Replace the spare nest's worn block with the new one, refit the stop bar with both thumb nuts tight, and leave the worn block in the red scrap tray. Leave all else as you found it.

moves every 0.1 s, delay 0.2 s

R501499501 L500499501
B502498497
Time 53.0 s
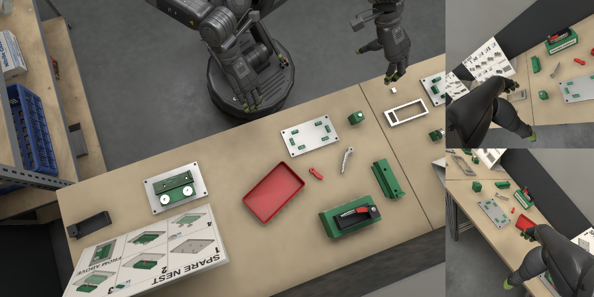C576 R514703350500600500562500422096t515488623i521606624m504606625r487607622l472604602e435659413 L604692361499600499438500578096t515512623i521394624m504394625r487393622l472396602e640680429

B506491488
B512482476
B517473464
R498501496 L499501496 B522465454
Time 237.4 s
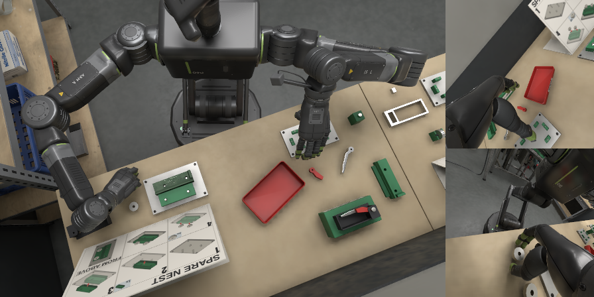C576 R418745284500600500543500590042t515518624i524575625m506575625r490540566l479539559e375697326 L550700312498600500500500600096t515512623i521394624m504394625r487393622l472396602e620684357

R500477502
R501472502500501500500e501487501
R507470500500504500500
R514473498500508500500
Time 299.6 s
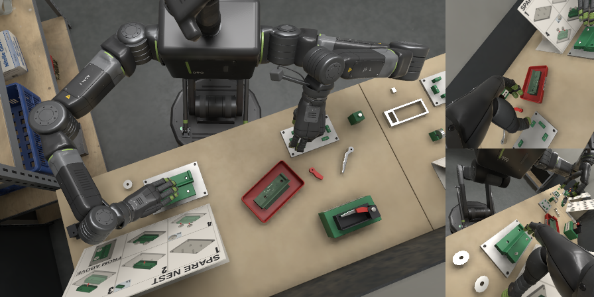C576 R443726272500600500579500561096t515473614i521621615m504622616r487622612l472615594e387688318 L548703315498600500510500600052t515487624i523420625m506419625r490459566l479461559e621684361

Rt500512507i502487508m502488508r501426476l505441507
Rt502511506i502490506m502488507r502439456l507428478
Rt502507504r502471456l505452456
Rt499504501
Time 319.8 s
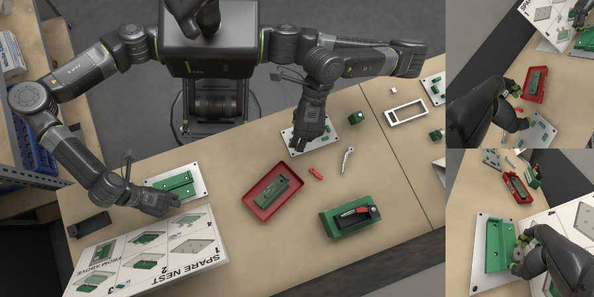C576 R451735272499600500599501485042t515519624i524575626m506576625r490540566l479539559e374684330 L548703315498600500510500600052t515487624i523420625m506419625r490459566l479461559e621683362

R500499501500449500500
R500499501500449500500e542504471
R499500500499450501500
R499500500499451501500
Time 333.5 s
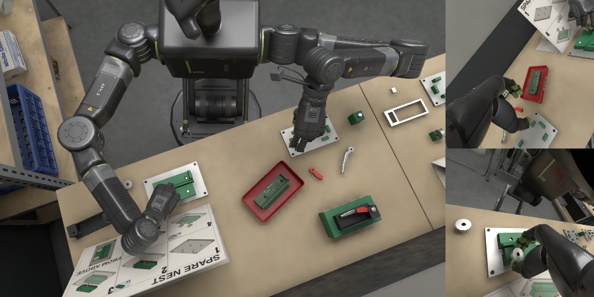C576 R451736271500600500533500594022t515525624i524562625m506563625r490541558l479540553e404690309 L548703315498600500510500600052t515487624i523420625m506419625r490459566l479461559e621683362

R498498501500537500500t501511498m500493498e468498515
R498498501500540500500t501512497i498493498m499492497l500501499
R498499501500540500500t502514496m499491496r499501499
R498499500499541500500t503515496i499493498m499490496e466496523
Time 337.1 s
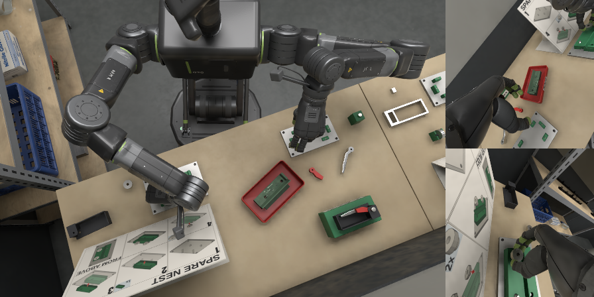C576 R452736271500600499401500515021t515526624i524562625m507562625r490543556l478541551e417666312 L548703315498600500510500600052t515487624i523420625m506419625r490459566l479461559e621683362

Rt500513496i499494498m499491496
Rt500506499i499497500m500496499
Rt500499500i500501500m501500500
Rm500501500
Rt500498500i500501499m500501499
Rt500498500i500501500m500502500
Rt500496500i500503500m500503500
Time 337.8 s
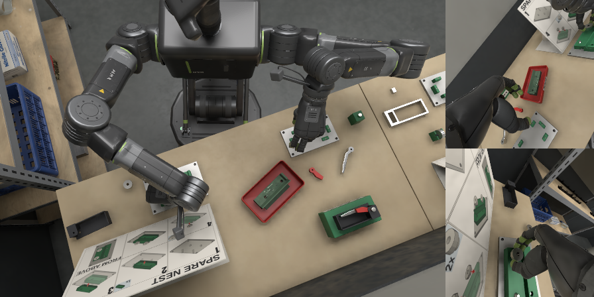C576 R452736271500600500401500516025t515525624i524564626m507565625r490543556l478541551e418666312 L548703315498600500510500600052t515487624i523420625m506419625r490459566l479461559e621683362

Rt500492500i499512500m499511500r500498503l500500503
Rt500495500i499513499m499509500r500499503l500499503
Ri499507500r500498506l501498506
Ri500501500r500499504l500499504
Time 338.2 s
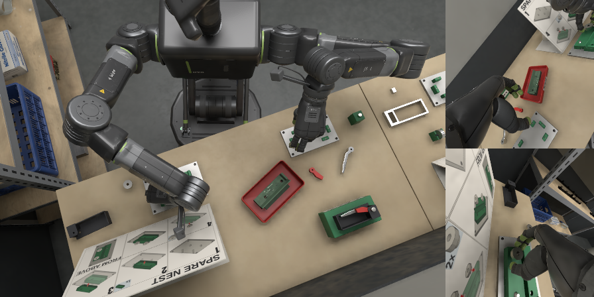C576 R453736271500600500401500515038t515519624i524572626m507572625r490542558l478541552e418666312 L548703315498600500510500600052t515487624i523420625m506419625r490459566l479461559e621683362

R498497501500494500500t500501500i500498500l500500503
R498495501500486500500r500500502l500500502
R499495501500474500500r500500502e489489508
R499497501500461499500r500500502
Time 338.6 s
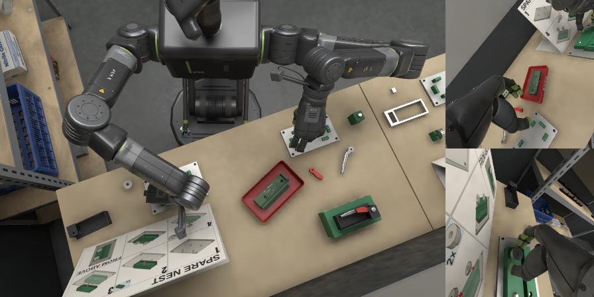C576 R452736271500600500400500510042t515518624i524576625m506575625r490541563l478540557e417665312 L548703315498600500510500600052t515487624i523420625m506419625r490459566l479461559e621683362

R499499501500453499500r500500502l501500501
R499499501499450500500e468493515
R499499501499449500500
R499499501500449500500e460499520
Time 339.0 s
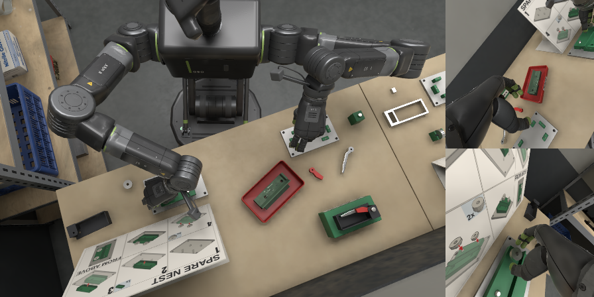C576 R453735272500600501414501448042t515519624i524575625m506575625r490541565l479540559e407661318 L548703315498600500510500600052t515487624i523420625m506419625r490459566l479461559e621683362

R499498501500450499500
R499498501500450499500
R499498501500450499500e456514523
R499499502500451499500
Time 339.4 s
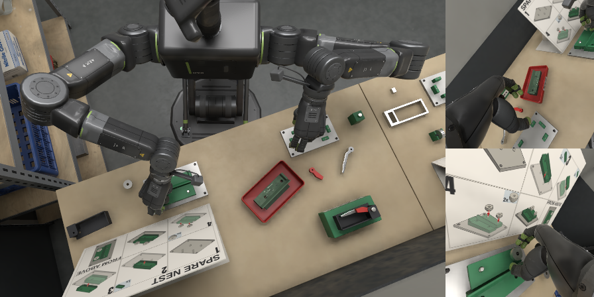C576 R453735272500600501461501408042t515519624i524575625m506575625r490541566l479540559e394662324 L548703315498600500510500600052t515487624i523420625m506419625r490459566l479461559e621684362

R499499502499453499500
R499500501499456499500e474517516
R499500499500458499500
R499499499500460499500
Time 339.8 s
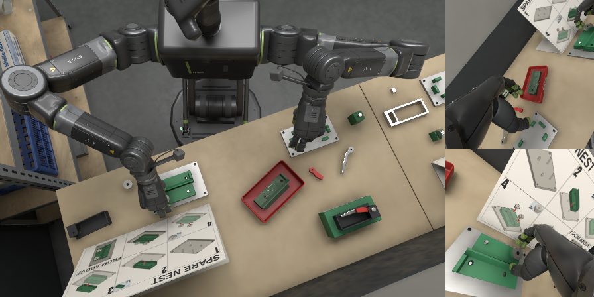C576 R452735273500600501528501404042t515519624i524575625m506575625r490541566l479540559e378668332 L548703315498600500510500600052t515487624i523420625m506419625r490459566l479461559e621683362

R499499500500461499500
R499499501500460500500
R499500501500459500500
R499500501500456500500
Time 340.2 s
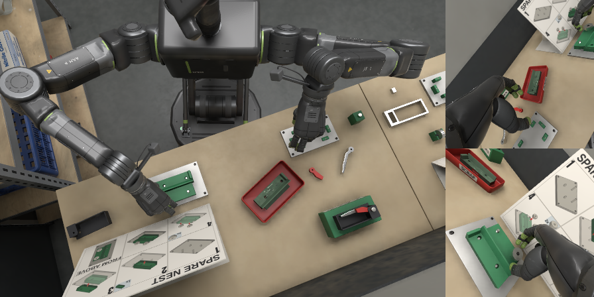C576 R451735273500600501575500434042t515519624i524575625m506575625r490541566l479540559e372675335 L548703315498600500510500600052t515487624i523420625m506419625r490459566l479461559e621683362

R499500501500453500500
R500499501500450499500
R501499501500449499500e528513471
R501499501500449500500
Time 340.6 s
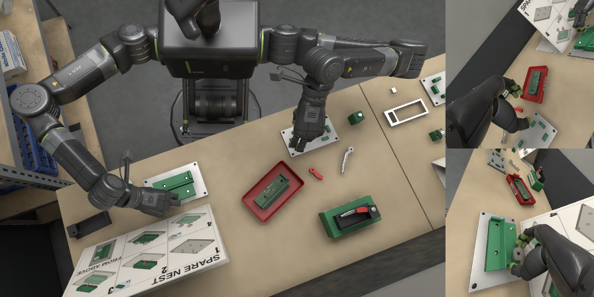C576 R451735273499600501600501490042t515519624i524575625m506575625r490541566l479540559e374686329 L548703315498600500510500600052t515487624i523420625m506419625r490459566l479461559e621683362

R500499501500449500500e539504471
R500498501500449500500
R500499501499450501500
R500500501499454501500e540499480
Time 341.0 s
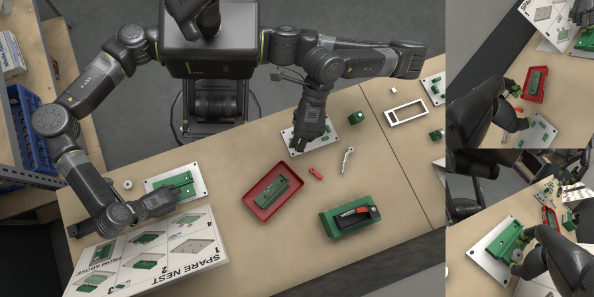C576 R451735272501600501581499558042t515519624i524575625m506575625r490541566l479540559e387690317 L548702315498600500510500600052t515487624i523420625m506419625r490459566l479461559e621683362

R499502500500464501500
R498502500500478501500
R498502501500490501500
R498500501499497501500
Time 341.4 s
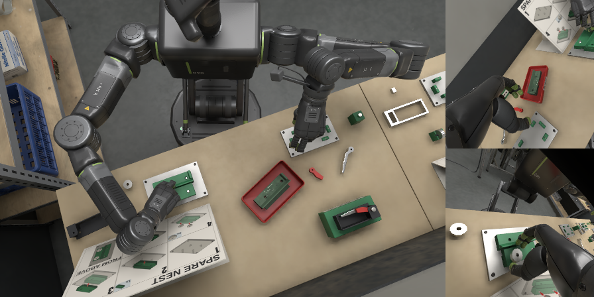C576 R451735271501600501537499593042t515519624i524575625m506575625r490541566l479540559e402691309 L548703315498600500510500600052t515487624i523420625m506419625r490459566l479461559e621683362

hold
hold
Rt500501500m500498500
Rt500504500i500496500m500495500
hold
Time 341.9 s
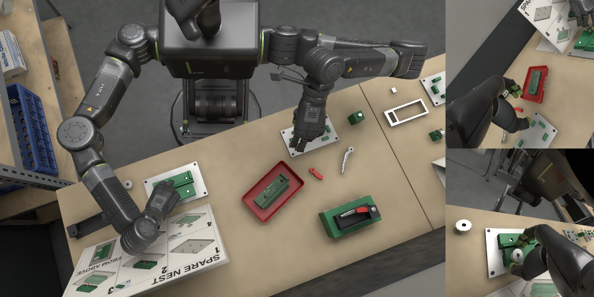C576 R451735271500600500532500595041t515519624i523575625m506575625r490541566l479540559e404691309 L548703315498600500510500600052t515487624i523420625m506419625r490459566l479461559e621683362

Rt500504500m500495500
Rt500503500i500496500m500495500
Rt500503500i500496500m500495500
Rt499503500i500496500m500495500
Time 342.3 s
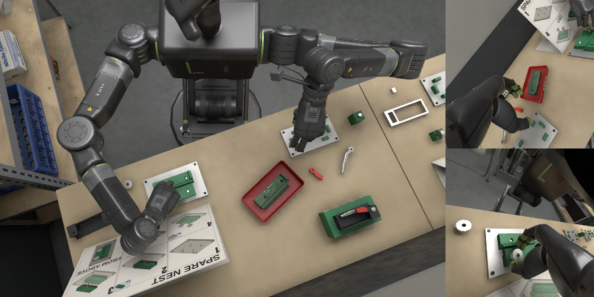C576 R451735271500600501532499595033t515523624i523572625m506569625r490541566l479540559e404691309 L548703315498600500510500600052t515487624i523420625m506419625r490459566l479461559e621683362

Rt499498500i500495500m500495500
Rt500498500m500495500
Ri500495500m500500499
R499501500i500495500m500501499
Ri500495500
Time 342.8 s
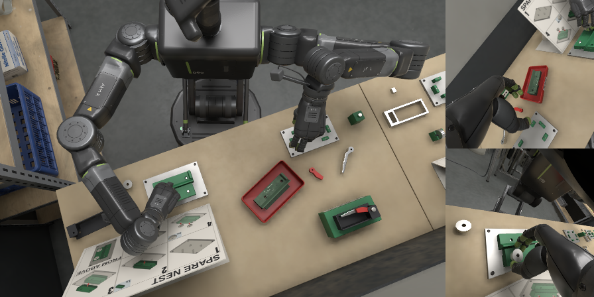C576 R451735272500600501532499595028t515522624i524567625m506564626r490541566l479540559e404691309 L548703315498600500510500600052t515487624i523420625m506419625r490459566l479461559e621683362

Ri500494500
Ri500494500
Rt500505499i499498499m500498499
Rt501512498i499495498m500495499r500500498l500500498
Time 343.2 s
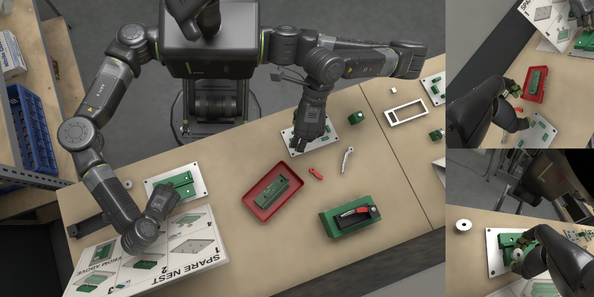C576 R451736271500600500532500595026t515522624i524562626m506565625r490541566l479540559e404691309 L548703315498600500510500600052t515487624i523420625m506419625r490459566l479461559e621683362

Rt501517496i498493497m500492497r500500497
R499499501500504500500t501510498i499495498m500495498r500500497l500500497
R500499501500511500500r500500497
R499499501500522500500i499495498r500500497l501501498
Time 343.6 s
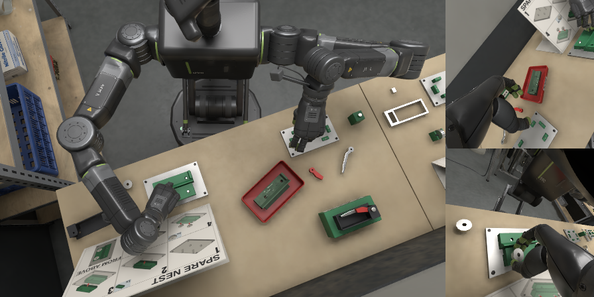C576 R451736271500600500533500595022t515526624i524562625m506564625r490541563l479540557e404691309 L548703315498600500510500600052t515487624i523420625m506419625r490459566l479461559e621683362

R499499501500532500500r500500497l501501498e475499512
R499499501500538500500t500509498r500501497l500501498
R499499500500540500500t501510498i499494498m500494498l500500498
R499499500500541499500t501512497i499493498m499493498r500501497l500500498e466498521
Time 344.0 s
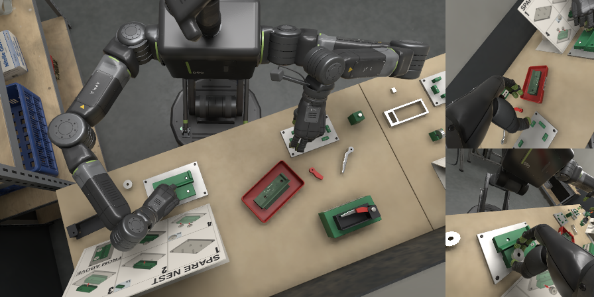C576 R451736272499600500568500574022t515526624i523562625m506564625r490541559l479541554e394691313 L548702315498600500510500600052t515487624i523420625m506419625r490459566l479461559e621683362

R499499500500541499500t502514497i499492498m499492497l500500498
R498499501499541500500r500501498l500501498
R498499501500541500500e471492524
R498499501500541500500t501512497r500501499
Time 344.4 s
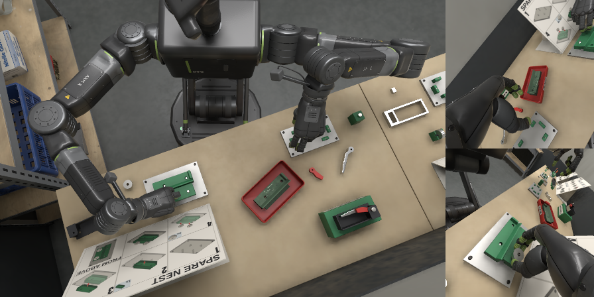C576 R451736272500600501594500533021t515527624i524562625m506564625r490542557l479541552e385690319 L548703315498600500510500600052t515487624i523420625m506419625r490459566l479461559e621683362

R498499501500541500500
R498499501499541500500e484483521
R498499501499541500500
R498499501499541500500
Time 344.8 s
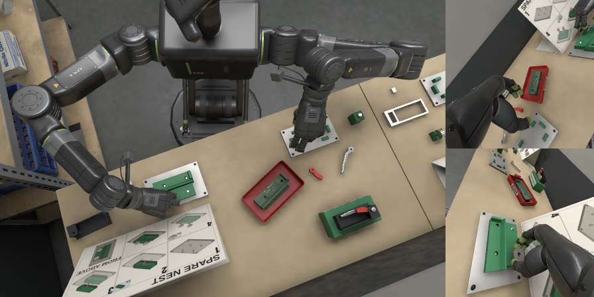C576 R451736272499600501597501477021t515527624i524562625m506565625r490543556l478542551e375687328 L548703315498600500510500600052t515487624i523420625m506419625r490459566l479461559e621684362

R498499501500540500500
R498499502500539500500e505474506
R498499502500539500500
R498499502500539501500
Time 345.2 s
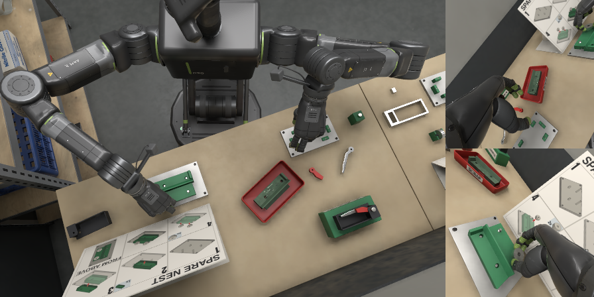C576 R452736273500600501565501424021t515528624i524562625m506565625r490543556l478542551e373676335 L548703315498600501510500600052t515487624i523420625m506419625r490459566l479461559e621683362

R498500502500540501500
R497499502500541501500e523482487
R497499502500541501500m500490496
R497499502500541501500
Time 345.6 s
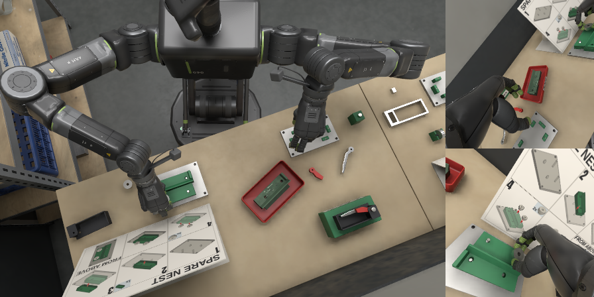C576 R453736272501600501523501403021t515528624i524563626m506566625r490543556l478542551e377670333 L548703315498600501510500600052t515487624i523420625m506419625r490459566l479461559e621683362

R498499502500541501500e535486481
R498499503500541501500
R498499503500541502500
R498499503501541502500e538494482
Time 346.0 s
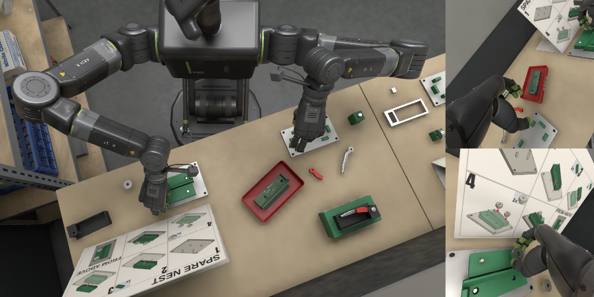C576 R453736272502600500467501406021t516528624i524563626m506565625r490543556l478542551e388664326 L548703315498600501510500600052t515487624i523420625m506419625r490459566l479461559e621683362

R498499503501541501500
R498500503501541501500
R499500503501541501500e532502486
R499499503501541501500t498511497i498491497
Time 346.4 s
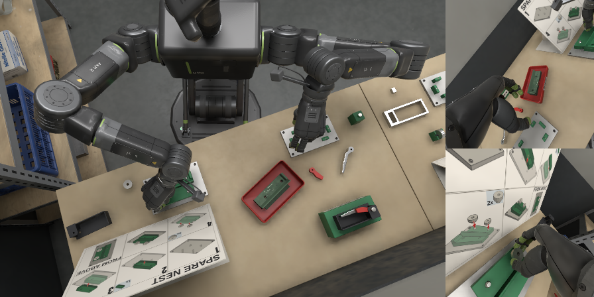C576 R453736271501600500421501438021t517528624i524563626m506565625r490543556l478542551e402662319 L548703315498600500510500600052t515487624i523420625m506419625r490459566l479461559e621683362

R499499503501541501500
R499499503501538501500
R499499503501530500500
R500499504500521500500
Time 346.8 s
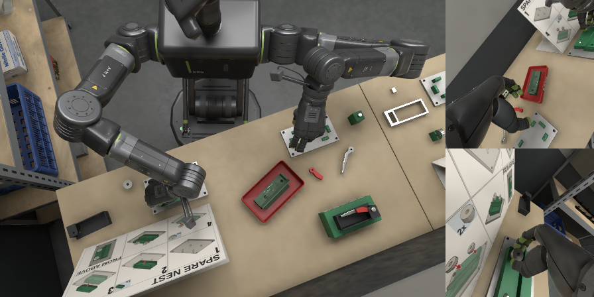C576 R452736271501600500400501490021t516527624i524562625m506564625r490543556l478542551e413664314 L548703315498600501510500600052t515487624i523420625m506419625r490459566l479461559e621683362

hold
R500499503501503501500
R500499503
hold
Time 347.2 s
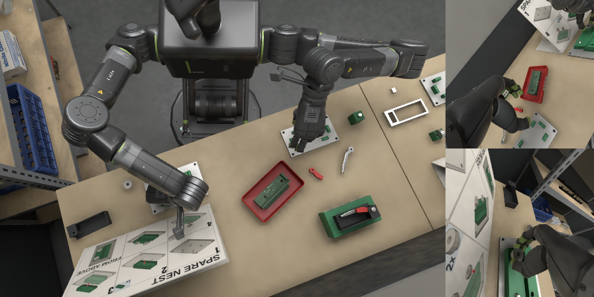C576 R452736271501600499401501515021t516527624i524562625m506564625r490543556l478542551e417666312 L548703315498600500510500600052t515487624i523420625m506419625r490459566l479461559e621683362

Rt498511497i499493498m500493497
Rt499504499i500497499m500497499
Rt500499500i500501500m500501500
Rt500499500
Rt500498500i499502500m500502500
R500499502500500500500t500498500i499502500m500502500
Rt500496500i499504500m500504500e502498501
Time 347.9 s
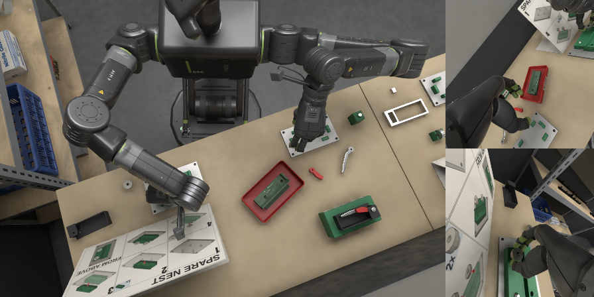C576 R452736271500600500401500515025t516525624i524564626m506566625r490543556l478542551e417666312 L548703315498600500510500600052t515487624i523420625m506419625r490459566l479461559e621683362

Rt499493500i500511499m500508500r500497503l500499501
Rt499495500i500511499r500498506l500498505
Ri500506500r500499505l500499504
R498499501i500500501m500503500r500500503l500499503
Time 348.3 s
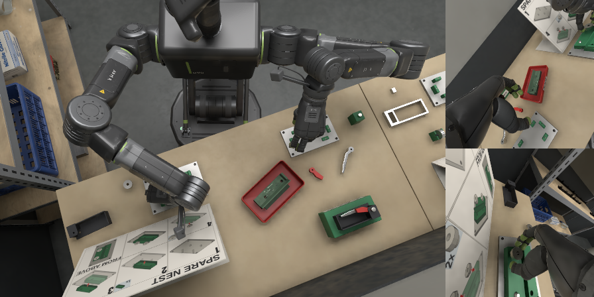C576 R453736271500600500401500515037t516520624i524573625m506572625r490541558l478541552e418666312 L548703315498600500510500600052t515487624i523420625m506419625r490459566l479461559e621684362

R498498501500494500500i500498500r500500502l501498503
R498496501500485500500m500503501r500500502l501499503
R498495501500472499500m500502501r500500502
R499497501500459499500m500500501r500500502l500500502e479488511
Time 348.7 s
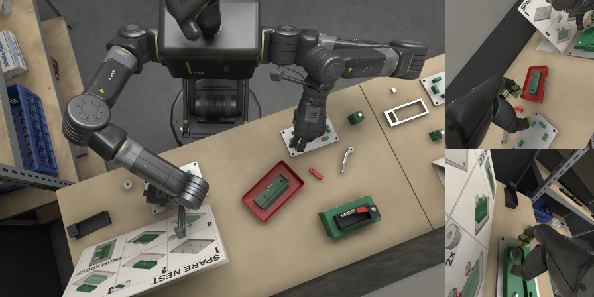C576 R452736271500600500400500510042t515518624i524575625m506575625r490540562l479538557e417666312 L548703315498600500510500600052t515487624i523420625m506419625r490459566l479461559e621683362

R499498501500452500500m500499500r500500502
R499498501499450500500r500500502l500500501
R499500501500450500500e463498517
R499499501500450500500
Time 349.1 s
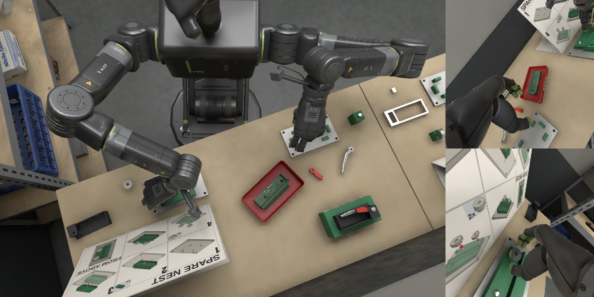C576 R453735272500600500411500454042t515518624i524575625m506576626r490540565l479538559e409662316 L548703315498600500510500600052t515487624i523420625m506419625r490459566l479461559e621683362

R499499501500450500500
R499497501500450499500e455510523
R499499501500449499500
R499499501500450499500e460517523
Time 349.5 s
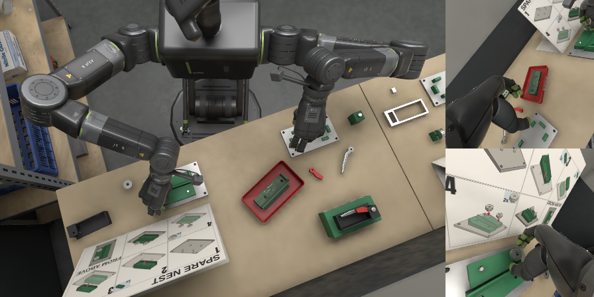C576 R452735272500600501462501407042t515518624i524575625m506576625r490540566l479539559e394663323 L548703315498600500510500600052t515487624i523420625m506419625r490459566l479461559e621683362

R499500501500453499500
R499499501500456499500
R499500500500458499500e481517511
R499500500500460499500
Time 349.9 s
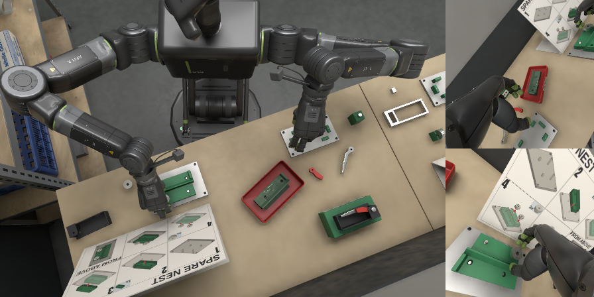C576 R452735273499600501529501404042t515518624i524575625m506576625r490540566l479539559e378669332 L548703315498600500510500600052t515487624i523420625m506419625r490459566l479461559e621683362

R499499500500461499500
R500499500500460499500
R499499500500458499500
R499499501500456500500
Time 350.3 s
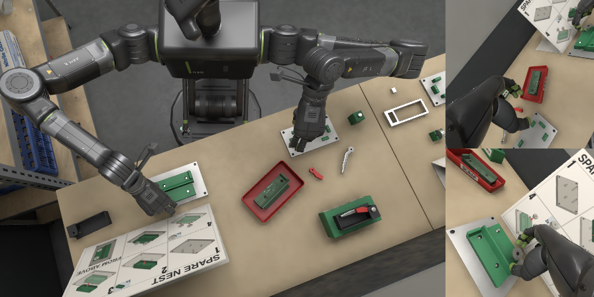C576 R451735273499600501576501435042t515518624i524575625m506576625r490540566l479539559e372676335 L548703315498600500510500600052t515487624i523420625m506419625r490459566l479461559e621683362

R500499501500453500500
R501499501500450500500
R501500501500449499500e529512471
R500500501500449499500
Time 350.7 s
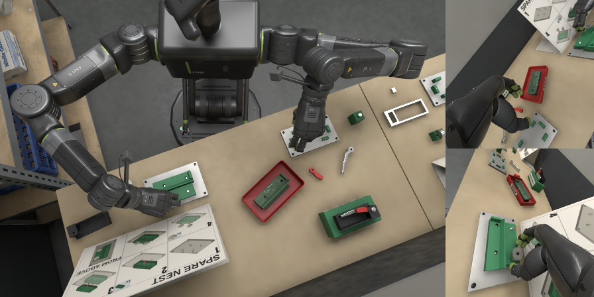C576 R451735272499600501600501491042t515518624i524575625m506576625r490540566l479539559e374686329 L548703315498600500510500600052t515487624i523420625m506419625r490459566l479461559e621683362

R500499500499449500500
R500499501499449500500e543502473
R500499501500449501500
R499500501500455501500
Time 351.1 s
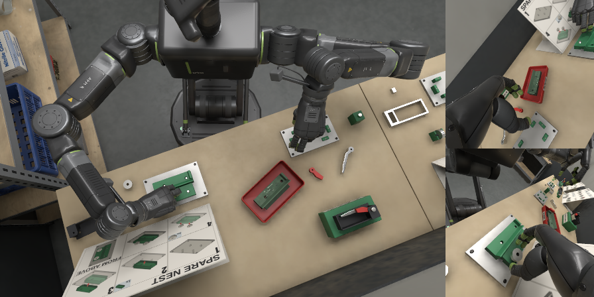C576 R451735271501600500581499559042t515518624i524575625m506576625r490540566l479539559e387691317 L548703315498600500510500600052t515487624i523420625m506419625r490459566l479461559e621683362

R499503501500466501500
R499502501499479501500
R499501501499491501500
hold
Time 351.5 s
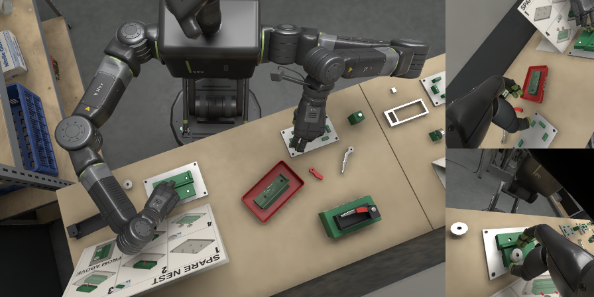C576 R451735271501600501537499593042t515518624i524575625m506576625r490540566l479539559e402692309 L548703315498600501510500600052t515487624i523420625m506419625r490459566l479461559e621683362

R498500501500500501500
Ri500500501
Rt500501501i500499501m500497500
Rt500504500i500496500m500495500
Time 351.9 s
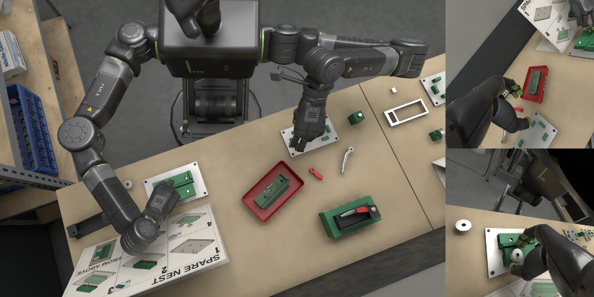C576 R451735271500600501532499595042t515518624i523575625m506576625r490540566l479539559e404692309 L548703315498600500510500600052t515487624i523420625m506419625r490459566l479461559e621683362

Rt500505500i500494500m500495500
Rt500505500m500495500
Rt500504500i500495500m500495500
Rt499504500i500494500m500495500
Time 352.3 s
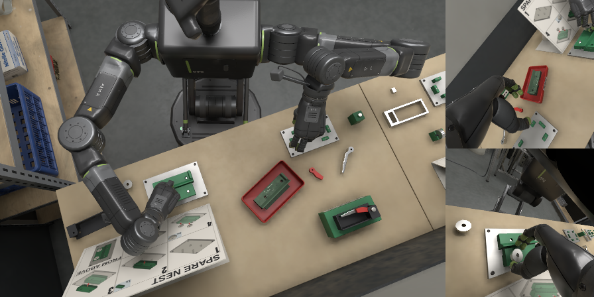C576 R451735271500600501532499595033t516523624i524571626m506570625r490540566l479539559e404692309 L548703315498600500510500600052t515487624i523420625m506419625r490459566l479461559e621683362

Rt499499500i500494500m500495500
Rt500499500i500493500m500495500
Ri500493500m500494500
Ri500492500m500500499
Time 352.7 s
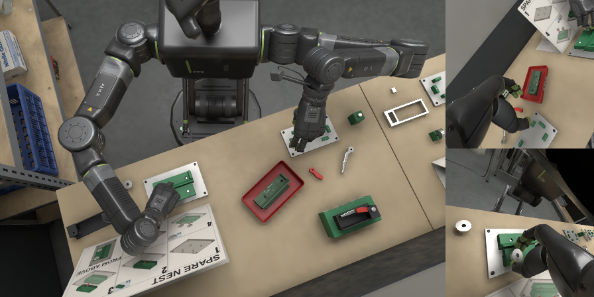C576 R451735271500600501532499595027t515523625i524567626m506565626r490540566l479539559e404692309 L548703315498600500510500600052t515487624i523420625m506419625r490459566l479461559e621683362

Rt500502500i500497499m500498499
Rt500508498i499495498m500495498r500500499
Rt501515497i498493497m500492498r500500497l501501498
R499499500t501518495i498490496m499490496
Rr500500497l501500497
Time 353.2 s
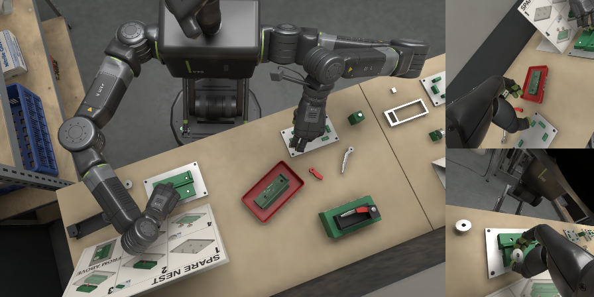C576 R451736271500600501532500595023t515525624i524562626m506563626r490540565l479539559e404692309 L548703315498600500510500600052t515487624i523420625m506419625r490459566l479461559e621683362

Rr500500497l500500497
R499499501500503500500e498496501
R499499501500511500500t502515496r500500497l500500498
R499499500500521500500t502513497i498492498m501492497l500501498
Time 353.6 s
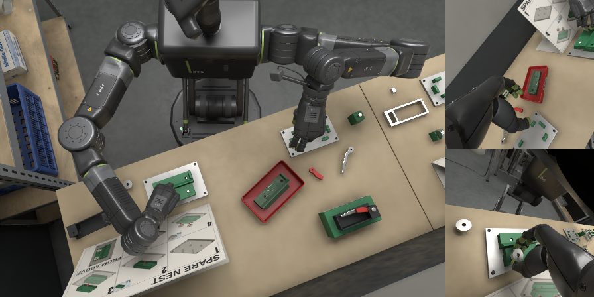C576 R451736271500600500533500594021t515526624i524562625m505563625r490540561l479539555e404692309 L548703315498600500510500600052t515487624i523420625m506419625r490459566l479461559e621683362

R499499500499530500500t502511497i499493498r500501497l500501498
R499499500499537500500t501513497i498491498l500501498e468499515
R498499500500541500500t501515496i498490497m499490496r499501498l500501498
R498499500500542500500t502516496
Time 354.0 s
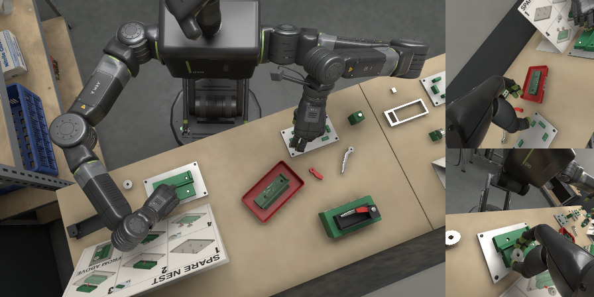C576 R451736271499600500561500579022t515526624i525562626m507563625r491541558l479540553e398691311 L548703315498600500510500600052t515487624i523420625m506419625r490459566l479461559e621683362

R498499500500541499500r499501499l500501499e466496523
R498499500499541499500
R497499501500541500500
R497499501500541500500e475491524
